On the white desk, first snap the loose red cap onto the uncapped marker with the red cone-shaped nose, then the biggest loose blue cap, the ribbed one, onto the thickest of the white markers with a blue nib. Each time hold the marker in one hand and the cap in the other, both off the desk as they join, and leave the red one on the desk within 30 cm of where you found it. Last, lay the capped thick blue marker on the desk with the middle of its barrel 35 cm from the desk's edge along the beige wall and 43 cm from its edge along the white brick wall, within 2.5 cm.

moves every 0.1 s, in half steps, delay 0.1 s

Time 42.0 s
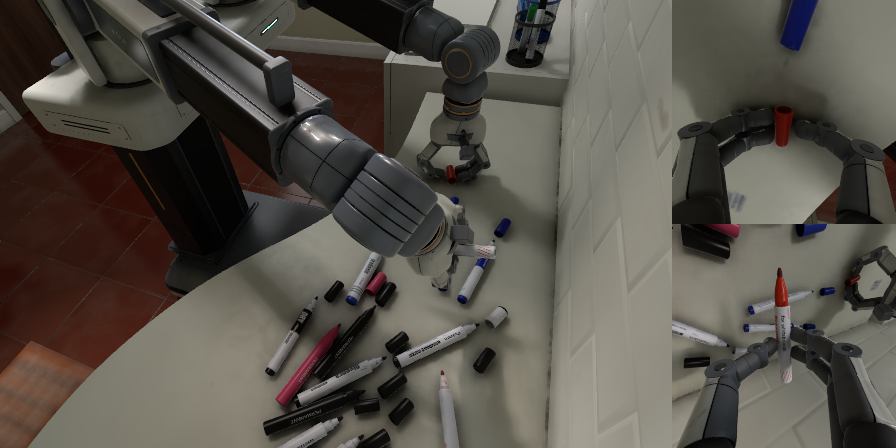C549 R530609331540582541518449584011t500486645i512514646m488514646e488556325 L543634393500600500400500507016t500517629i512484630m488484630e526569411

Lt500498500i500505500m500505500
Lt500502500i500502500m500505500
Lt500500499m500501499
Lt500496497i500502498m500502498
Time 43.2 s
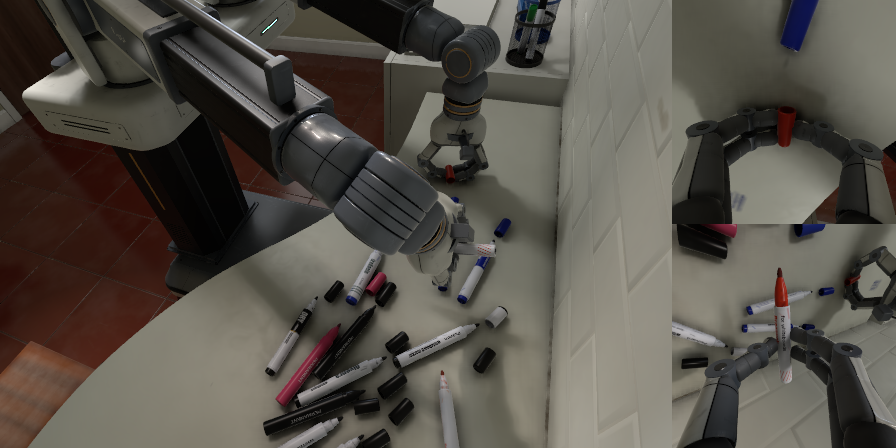C549 R530609334540582542518449584010t500486645i512513646m488513646e489556327 L543633393500600500400500507009t500515628i512488630m488489630e526568411

R523496563t500532480m500473486 L496458505491482501500t500480487i500517490m500516490
R530496582 L489452509484468503500
R533496591i500473486 L478452514477454507500
R534496594 L464462520473446510500
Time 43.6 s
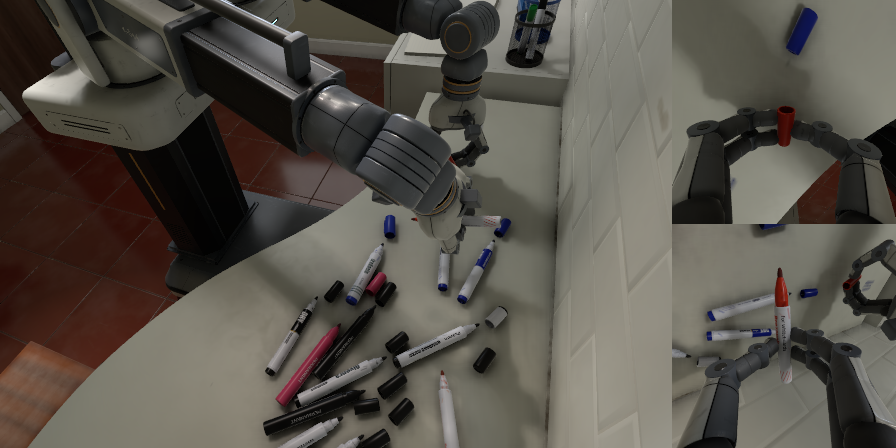C549 R536609349540582541518449584009t500487644i512513646m488513646e493556340 L540624394498599489401497485009t500514628i512488630m488489630e524561418

R536496594 L454476525475444513500
R534496594 L447488525473444516500
R535498592 L448496523473444518500
R532498587 L452500511473444523500
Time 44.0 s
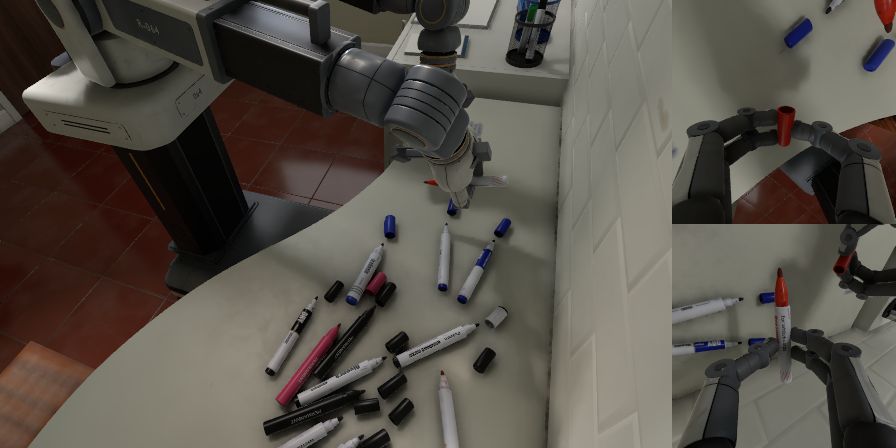C549 R545609371540582541518449584009t500487644i512513646m488513646e499556357 L529621398496594467419477445009t500514628i512488630m488489630e514560433

R530500580 L463498498475446525500
R525502565 L485496489477448526500
R519502551 L501494484478454527500
R512502534 L508496484482466521500
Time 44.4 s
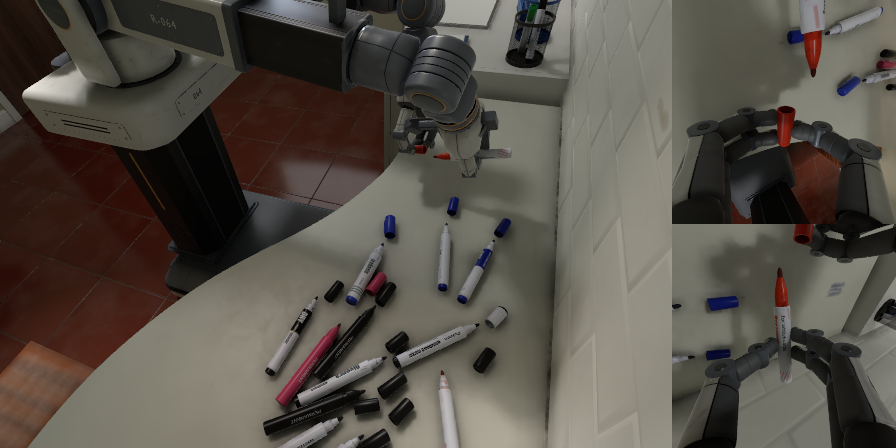C549 R550610383540582541518449584009t500487644i512513646m488513646e503556369 L526621395494586450449454427009t500514628i512488630m488489630e511563441

R506502521 L508496490489478515500
L501498496494490506500
R499498504
hold
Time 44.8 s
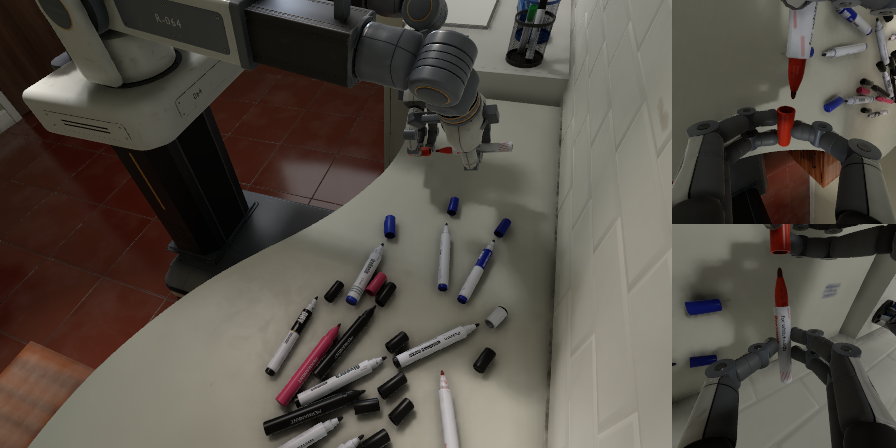C549 R551610385540582541518449584009t500487644i512513646m488513646e504557371 L527621394493584446457449426009t500514628i512488630m488489630e512565442

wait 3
R498496499 Lt500481488i500518489
L498498499
hold
R498498499
hold
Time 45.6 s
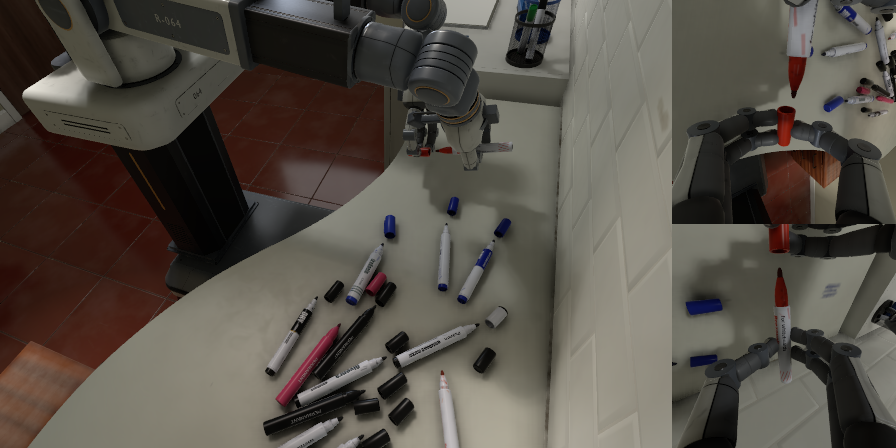C549 R550610385540582541518449584009t500487644i512513646m488513646e504557370 L527621394493584446456449426009t500514628i512488630m488489630e512565442

hold
L501494498500498500500
L504492495499498497500
L506490494499498497500
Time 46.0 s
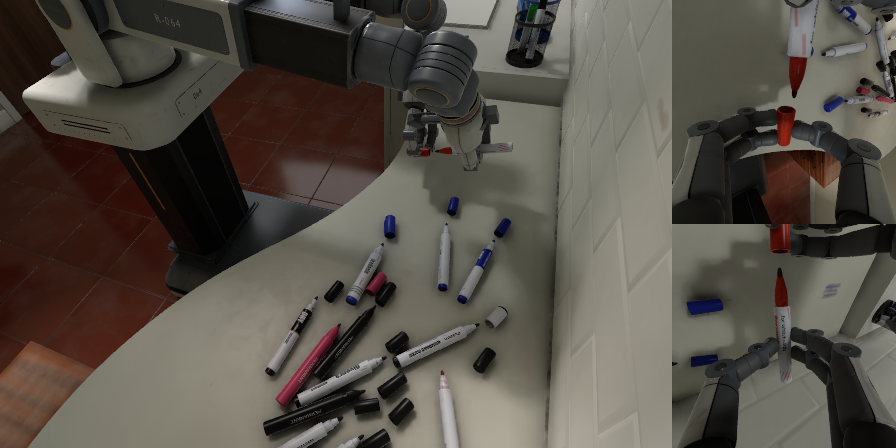C549 R550610385540582541518449584009t500487644i512513646m488513646e504557370 L527620393494584446457449426009t500514629i512488630m488489630e512564442

L508490494499498497500
L513490492
L518492491
L520492492
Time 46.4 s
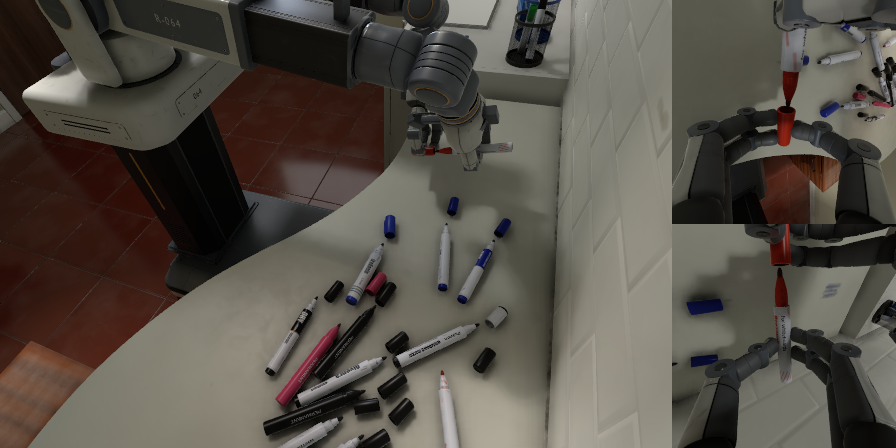C549 R550610385540582541518449584009t500487644i512513646m488513646e504557370 L530619391496584445457449426009t500514629i512488630m488489630e514564440

L519490494
L515492494
L509494497
L505496497
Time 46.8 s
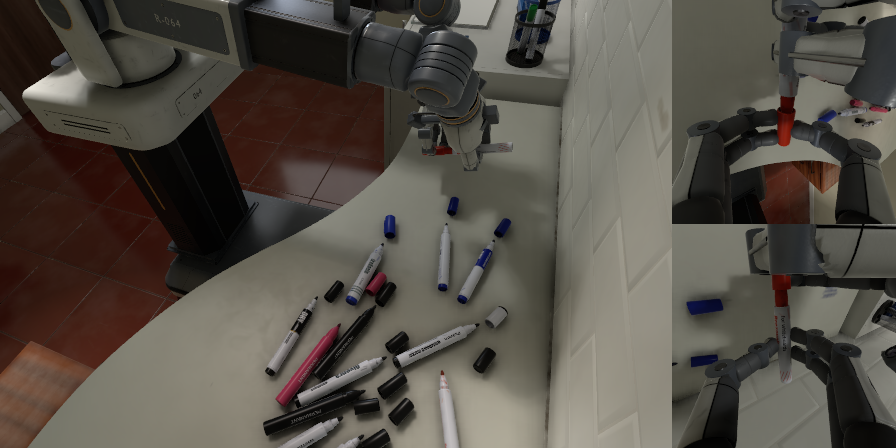C549 R550610385540582541518449584009t500487644i512513646m488513646e504557370 L533618390496584445457449426009t500514629i512488630m488489630e517563439

L503496499
L500496500
L499494502
L501496504
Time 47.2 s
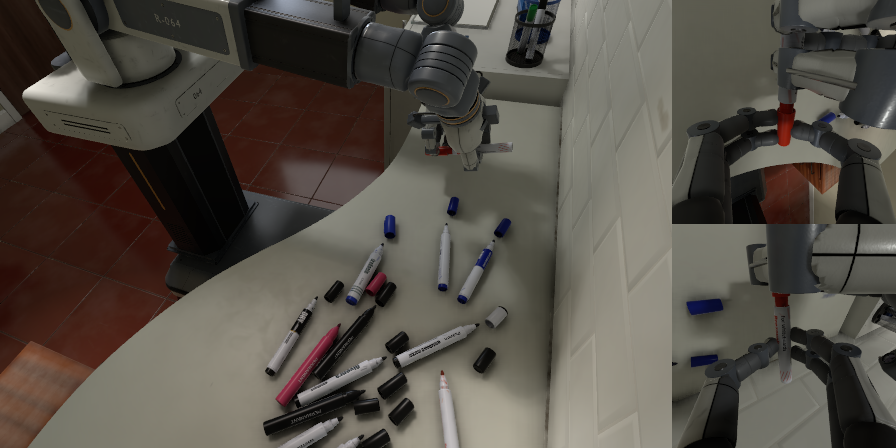C549 R550610385540582541518449584009t500487644i512513646m488513646e504557370 L534617390496583445457449426009t500514629i512488630m488489630e518563439

L503500505
L502502501
L499500496
L497496495
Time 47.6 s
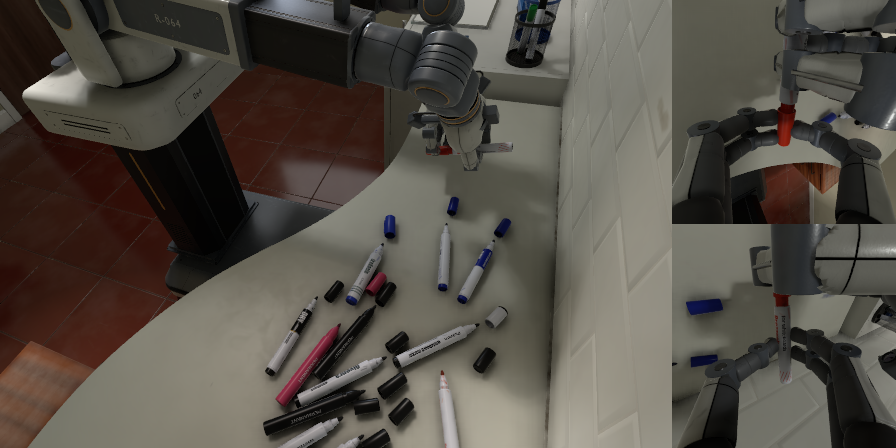C549 R550610385540582541518449584009t500487644i512513646m488513646e504557370 L535618390496583445457449426009t500514629i512488630m488489630e518563439

L496492499
L497492503
L500494506
L503498505
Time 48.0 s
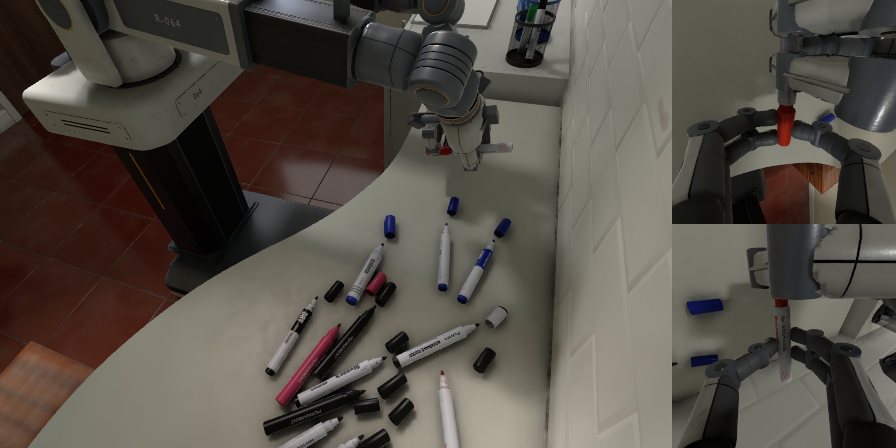C549 R550610385540582542518449584009t500487644i512513646m488513646e504557370 L534617390496583445457449426009t500514629i512488630m488489630e518562439

L504502501
L503500499
L501496498
hold
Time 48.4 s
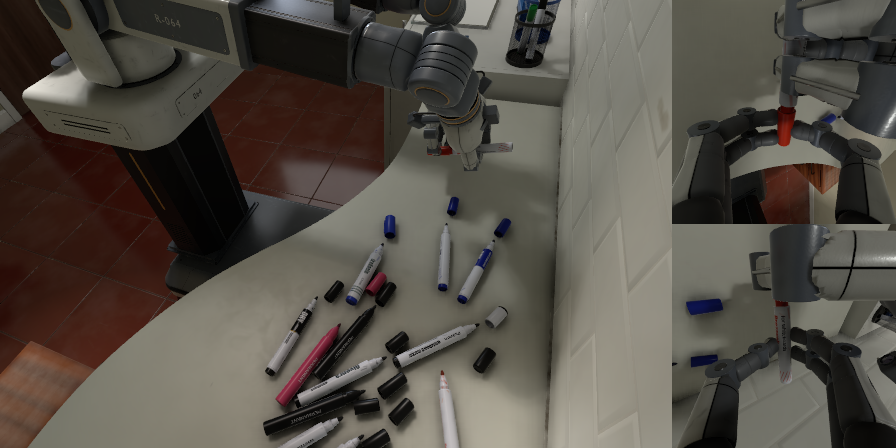C549 R550610385540582541518449584009t500487644i512513646m488513646e504557370 L535617390496583445457449426009t500514629i512488630m488489630e519563438

hold
hold
Rt500531482i500473485m500472485 L504496499
L509494497
L512494496
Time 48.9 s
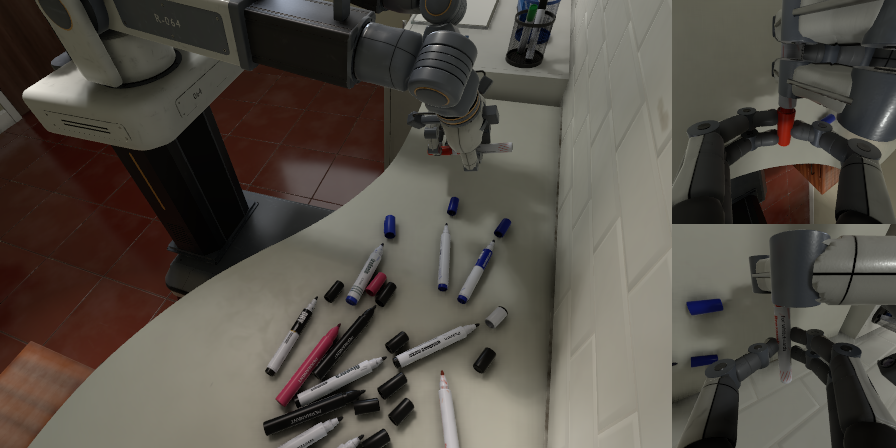C549 R550610385540582541518449584009t500487644i512513646m488513646e504557370 L536617389496584445457449426009t500514629i512488630m488489630e519562438

L514492496
L516492497
L516492495
L516490495
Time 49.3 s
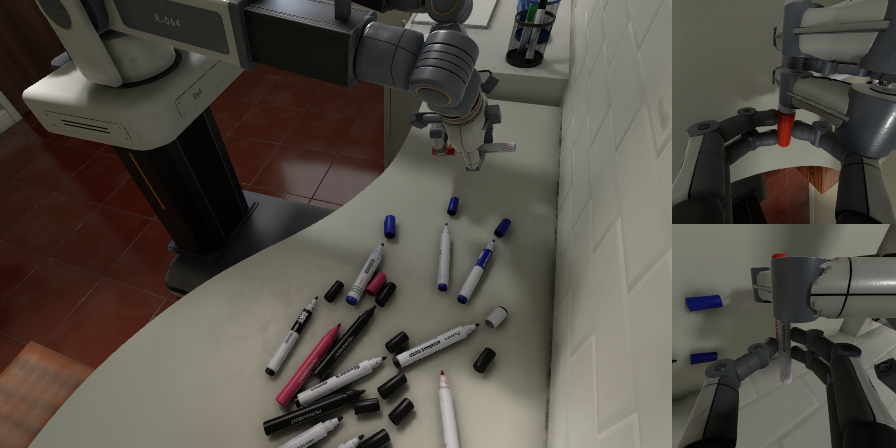C549 R551610384541581541518449584009t500487645i512513646m488513646e504557370 L538617389495584445457449426009t500514629i512488630m488489630e521562437

L516490495
Rt500532479i500474486m500474486 Lt500481486i500517490m500517490
hold
hold
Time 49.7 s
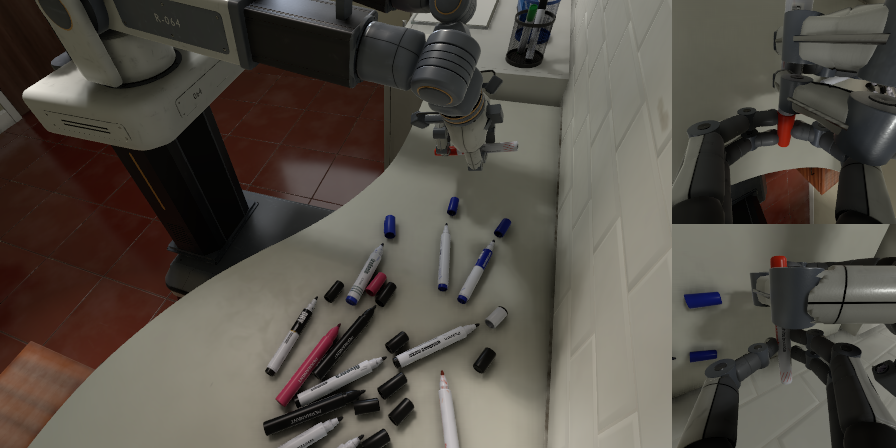C549 R552609384541581541518449584009t500487644i512513646m488513646e504557370 L538617388495584445457449426009t500514629i512488630m488489630e522562437

L504494501
L497496503
L492498504
L490500505
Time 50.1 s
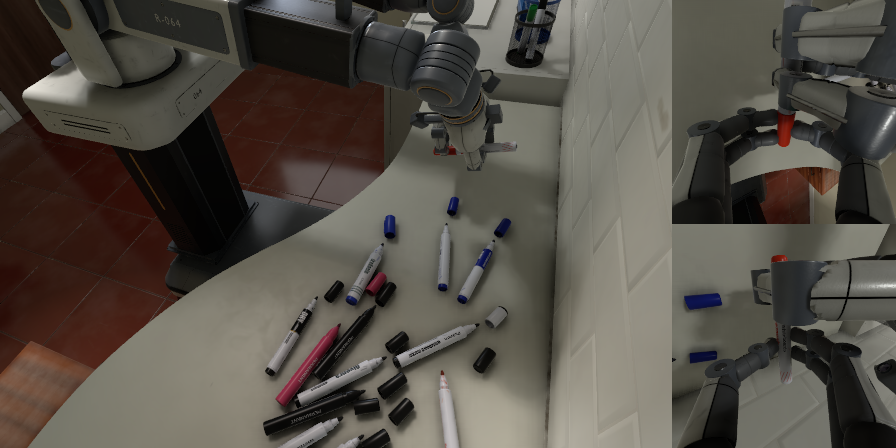C549 R551610384541582541518449584009t500487644i512513646m488513646e504557370 L537617389496583445457449426008t500514628i512488630m488489630e520562437

L490500505
L492500506
hold
hold
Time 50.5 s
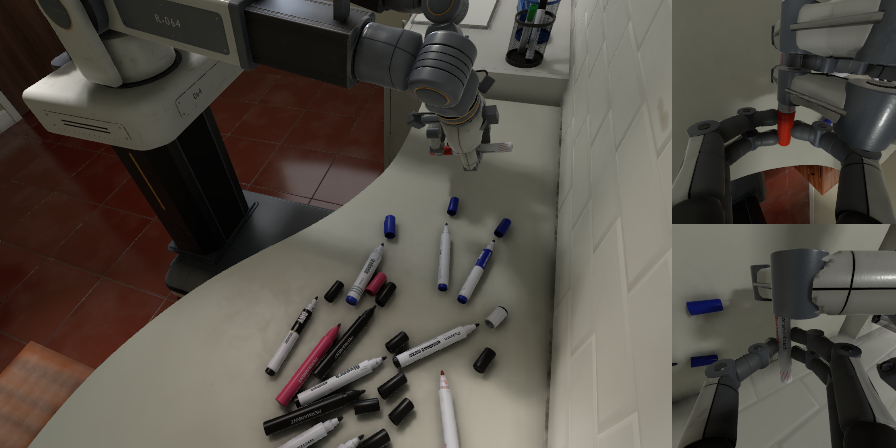C549 R550610385540582542518449584009t500487644i512513646m488513646e503557371 L536617389496583445457449426008t500514628i512488630m488489630e519562438

hold
Rt500527484i500477489m500477489 L500496500t500490494i500509495m500509496
Rt500523489i500481492m500481492 L503496499t500500501i500501500m500501500
Rt500520490i500484493m500484493 Lt500501500i500499500m500499500
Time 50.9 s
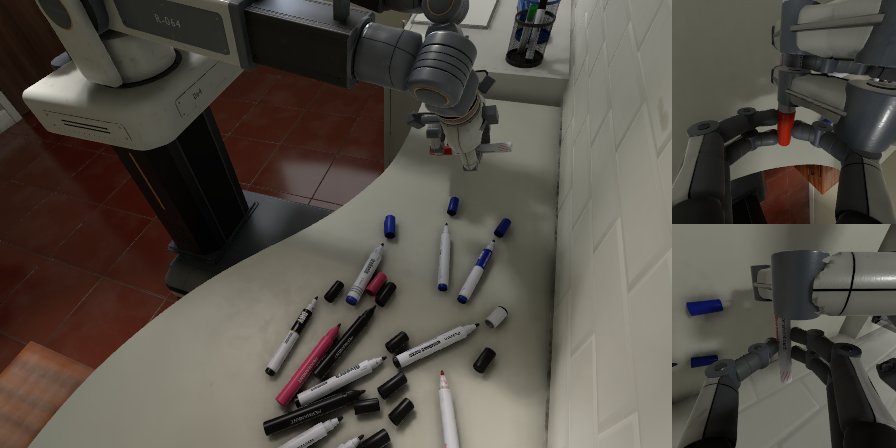C549 R550610385540582541518449584009t500487644i512513646m488513646e503557370 L536617389496584445457449426011t500516630i512487631m488488631e520562438

Rt500517492i500486494m500486494 L499496502t500502500i500498500m500497500
Rt500516493i500487495m500487495 L499492504t500503498i500497499m500497499
Rt500515493i500488495m500488495 L499484508t500507499i500492499m500491499
Rt500514494i500488496 L500472519t500511501i500489500m500489500
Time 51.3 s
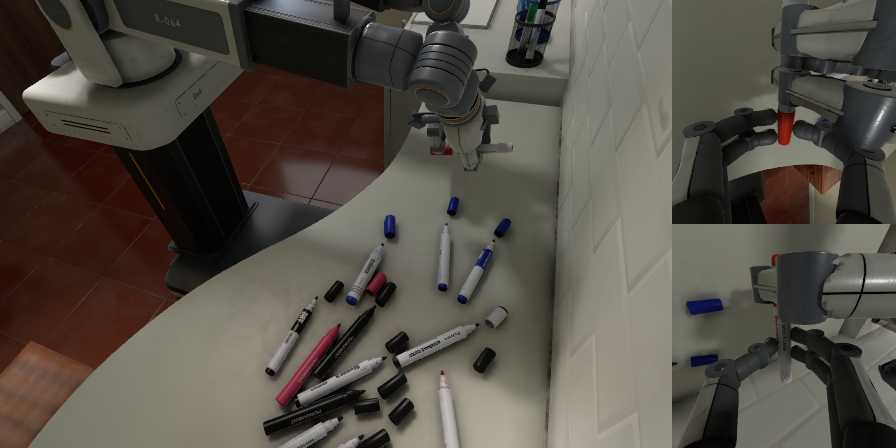C549 R550610385540582541518449584010t500486645i512513646m488513646e504557370 L537616390496583445457449426017t500519628i512484630m488484630e520561439

R499498502i500489496m500489496 L502464526t500507501i500491500
R501506503492498504500t500513494 L505468529m500495501
R504518501484494511500t500513495i500489496m500490496 L507478536
R508540501469490523500 L516476558
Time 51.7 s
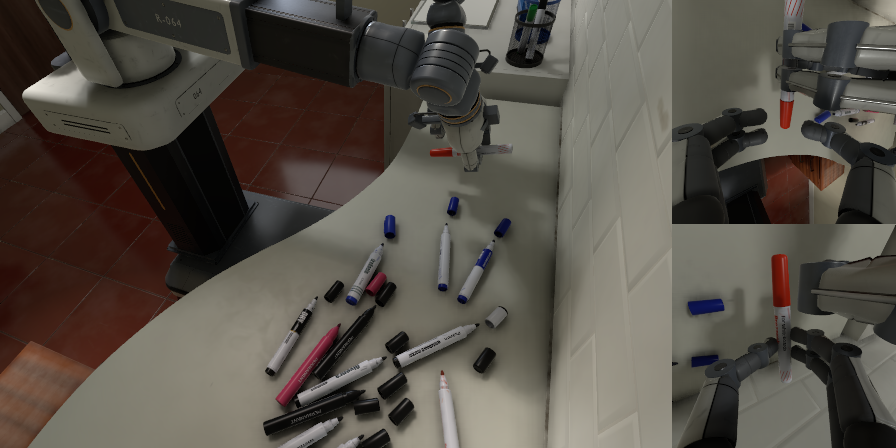C549 R551613385534587536518457588010t500486645i512514646m488514646e506557372 L538610397496583445457449426033t500526629i512475630m488476631e520557444

R512556502458486532500i500490496 L524468580
R515562505452484537500 L525466589
R513556504454484537500 L521470581
R509540503465486530500 L516478558
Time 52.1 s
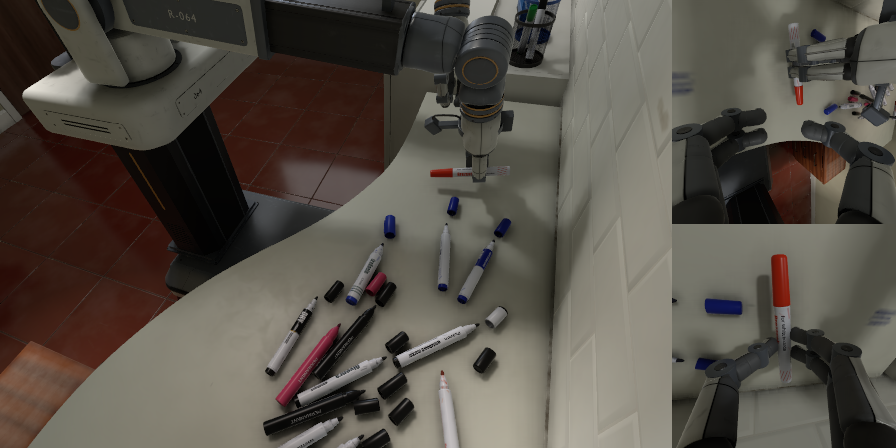C549 R553627385507599508514491599010t500486645i512514646m488514646e523561385 L543603414496583445457449426033t500526629i512475630m488476631e523552458

R504524501477490520500 L509486535
R500514500488496511500 L503492516
R499508502 L500494506
R499506502
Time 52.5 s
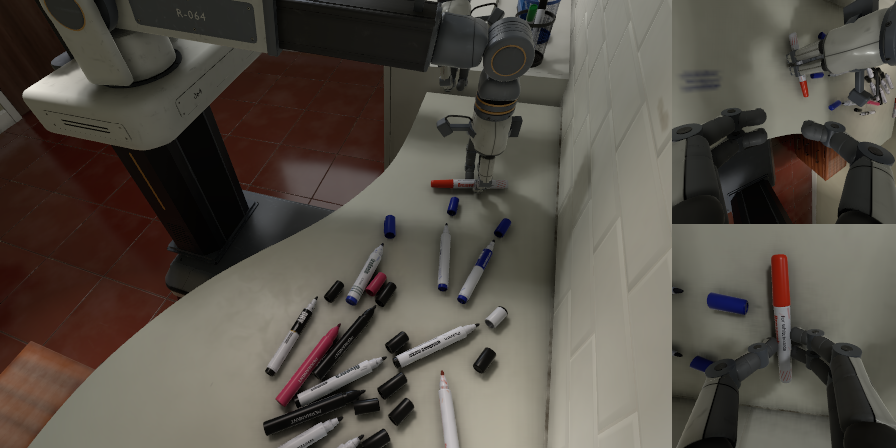C549 R554630384500600500511500599010t500486645i512514646m488514646e529564390 L544602418496583445457449426033t500526629i512475630m488476631e524550462

R498504499
R498502499
Rt500509496i500493497m500493497
Rt500503499i500497499m500497499
Rt500499500i500501500m500501500
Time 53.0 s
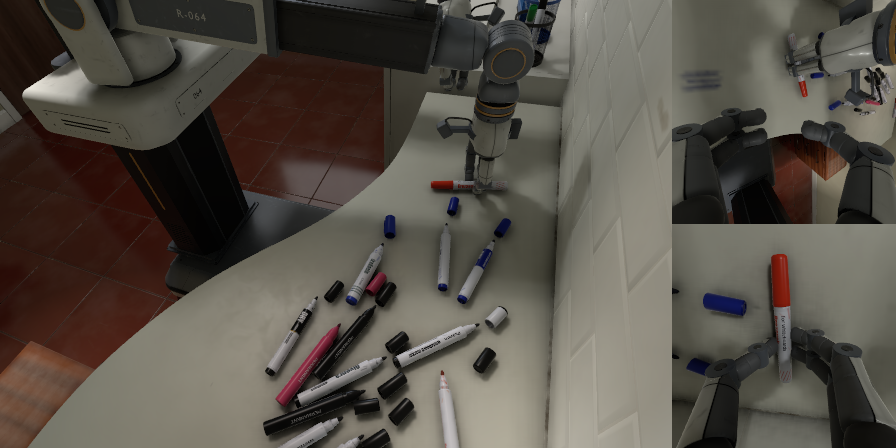C549 R554631385500600500511500599011t500485645i512514646m488514646e529565390 L544602417496583445457449426033t500526629i512475630m488476631e524550462

Rt500498500i500502500m500502500
Rt500497500i500503500m500503500
Rt500496500i500504500m500504500
Rt500495500i500505500m500505500
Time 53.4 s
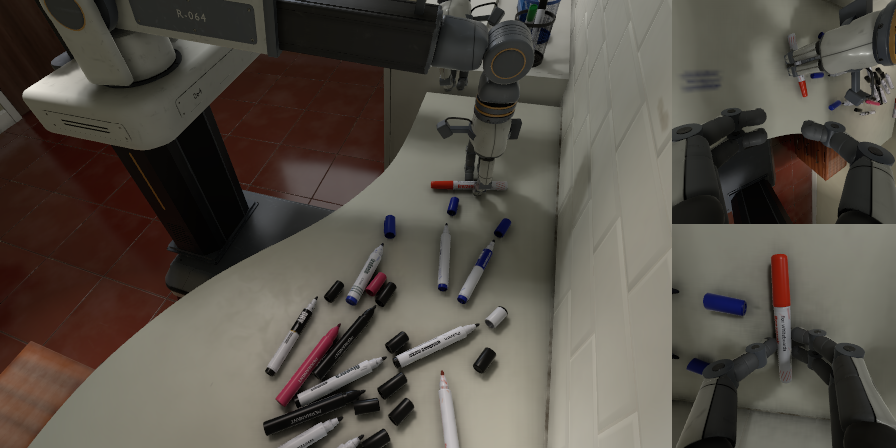C549 R554631384500600500511500599016t500483645i512516646m488516646e529565390 L544602417496583445457449426033t500526629i512475630m488476631e524550461

Rt500494500i500505500m500506500
Rt500495501i500505501m500505501
Rt500496501i500504501m500504501
Ri500502501
Rt500504499i500497500m500497500
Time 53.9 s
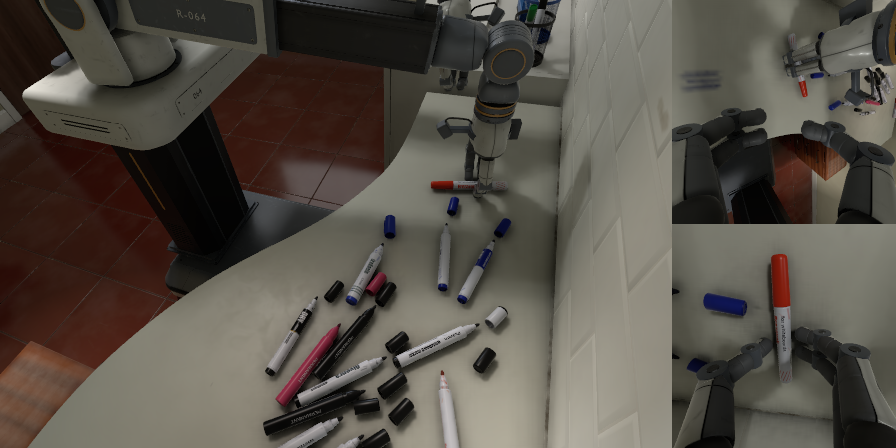C549 R554631384500600500511500599025t500478645i512520646m488521646e529565390 L544602417496583445457449426033t500526629i512475630m488476631e524550461

Rt500509497i500493498m500493498
Rt500511496i500492497m500492497
Rt500498501i500502501m500502501
Rt500494503
Rt500492503i500506502m500506502 Lt500505506i500495506m500494506
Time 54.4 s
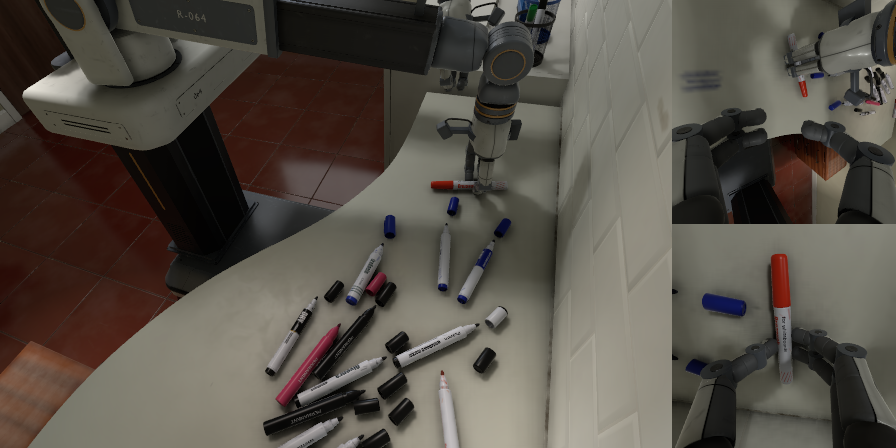C549 R554631384500600500511500599018t500482644i512517646m488517646e529565390 L544602417496583445457449426033t500526629i512475630m488476631e524550461

Ri500505502 Lt500520515i500480515m500479514
Rt500495501i500504501m500504501 Lt500537517i500462517m500462516
Lt500539511i500458510m500458510
Ri500504501
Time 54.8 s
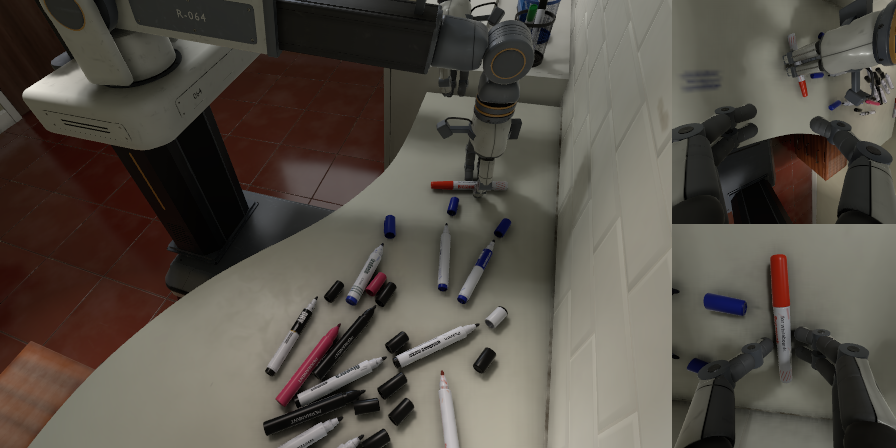C549 R554630384500600500511500599025t500478646i512520647m488521647e529565390 L544602417496583445457449426100t500558647i512441648m488441648e524550461

Lt500517498i500485498m500485499
Ri500503501 Li500495499
hold
R499500502t500499501 Lt500496500i500504500m500504500
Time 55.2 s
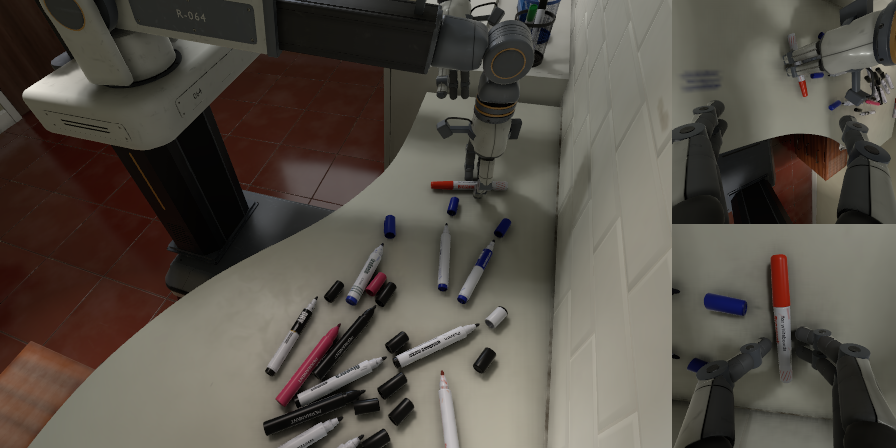C549 R554630384500600500511500599026t500477646i512521647m488521647e529565390 L544602417496583445457449426126t500575646i512426646m488426647e524550461

R499494502m500501501 Lt500487500i500512500m500512500
R497488501m500502501 L498498499501502498500i500512500
R496474499499508496500t500500499i500501500m500500499 L497498497500506494500t500490499i500511499m500511499
R492462493498520493500t500501499i500499499m500499499 L492498491499514485500t500493500i500511500m500511500
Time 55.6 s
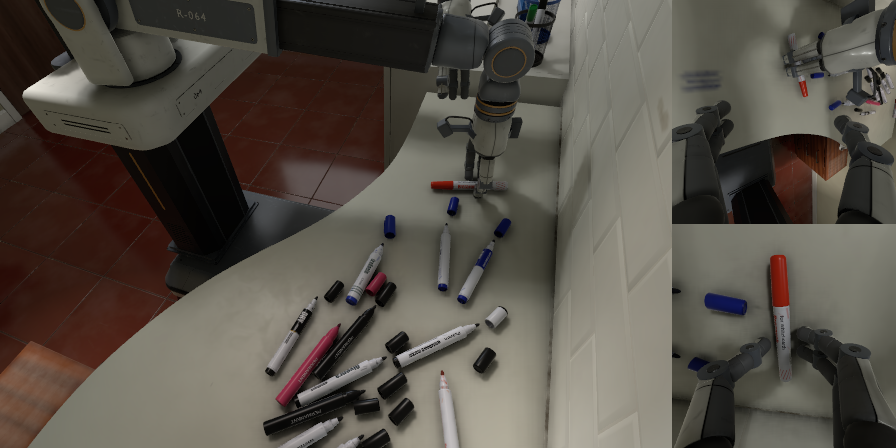C549 R553628384501600500513500599028t500477646i512523647m488522647e528563390 L544602417496584445455450426106t500562646i512439647m488438647e524550461

R483458482496538488500i500498499 L487502483499526470500t500495500i500512500m500511500
R473462472495552484500t500501500 L482504477501538458500t500495500i500512500m500512500
R467470466496560480500 L479504470505546453500t500495500i500512500m500511500
R463480460496564480500 L476504465506548451500t500493500i500512500m500512500
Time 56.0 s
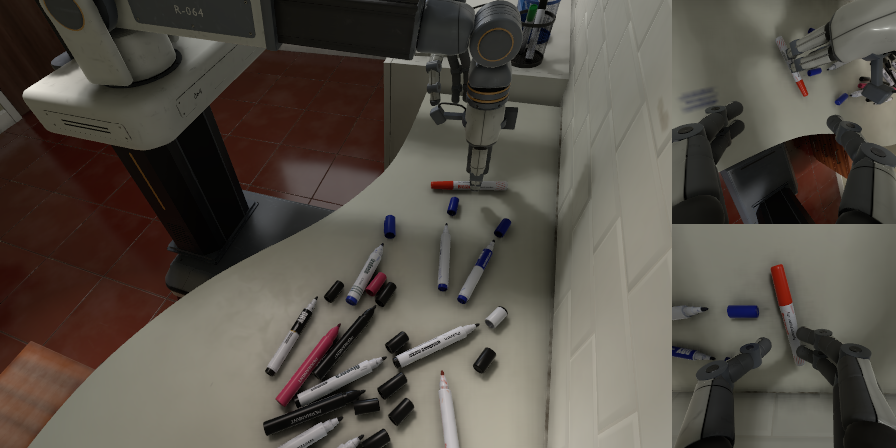C549 R549621379511599495546499589026t500478646i512521647m488521647e518557388 L542603412505584446426466441086t500555646i512453647m488452647e517551457

R462488456499564478500 L475504462507548454500t500492500i500512500m500512500
R463492458501564477500 L475506462509548454500t500491500i500512500m500512500
R462496456503564478500 L477506463511550455500t500491500i500512500m500512500
R461496458505564478500 L477506463511550455500t500491500i500512500m500512500
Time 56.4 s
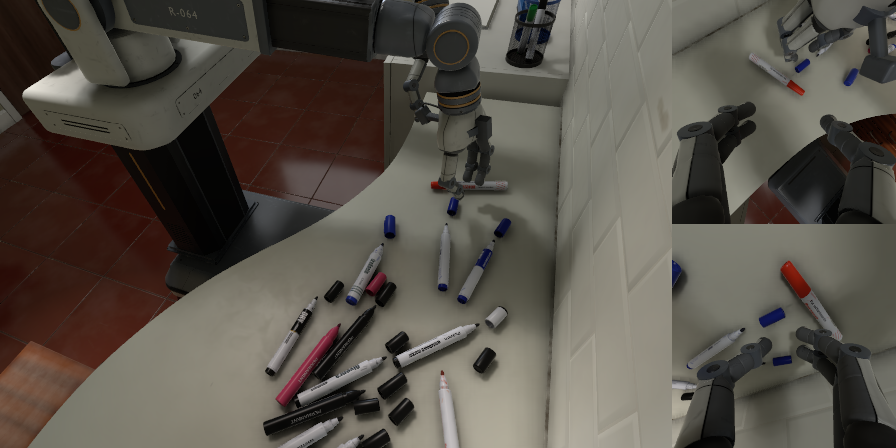C549 R543619371521597489577490563026t500478646i512521647m488521647e504557385 L537605405513584448406494467066t500547646i512465647m488464647e508552451

R462496456508562477500 L477504463513550456500t500491500i500512500m500512500
R461494458510562476500 L475504462514550458500t500489500i500505500m500511500
R461494458512562477500 L475504462518550460500t500488500i500505500m500506500
R463496458511562478500 L477506463520550460500t500488500i500504500m500504500
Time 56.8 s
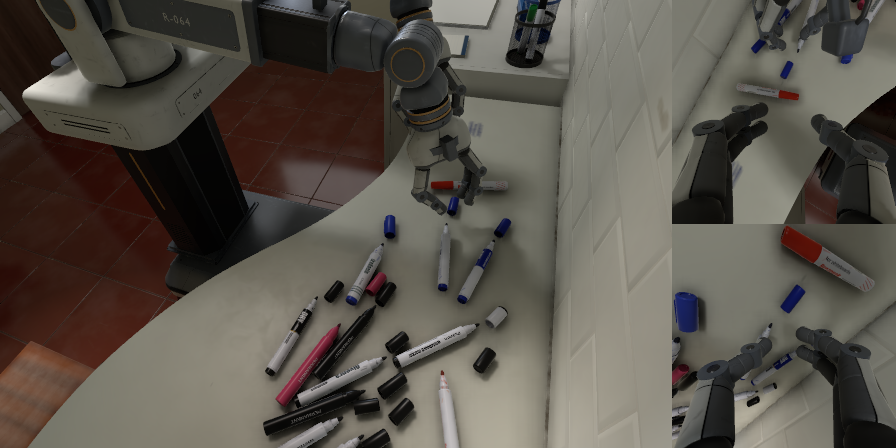C549 R535619361531594483594473522026t500478646i512521647m488521647e492558381 L533606397521584450404526504043t500536646i512476647m488477647e501553443

R464496456514560477500 L477506463519550462500t500488500
R464496456514560477500 L477506463520550465500t500497499i500504499m500504499
R462496456516560478500 L477504463520550465500t500497500i500501500m500501500
R463494458516558476500 L479504463522550467500t500497500
